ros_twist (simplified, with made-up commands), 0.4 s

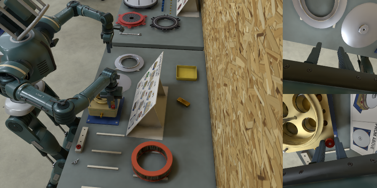R 470 -91 935, 0 0 -100, 100 3 0, 24. L 372 361 983, 0 0 -100, 0 -100 0, 43. Base. Camera 743 -1135 2019, -8 72 -68, 99 10 -1

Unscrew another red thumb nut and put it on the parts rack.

right_twist: {linear: {x: -0.002, y: 0.000, z: 0.012}, angular: {x: 0.00, y: 0.00, z: 0.06}}
right_gripper: {position: 0.000}
left_twist: {linear: {x: 0.000, y: 0.000, z: 0.000}, angular: {x: 0.00, y: 0.00, z: 0.00}}
left_gripper: {position: 0.043}
cmd_vel: {linear: {x: 0.000, y: 0.000}, angular: {z: 0.000}}
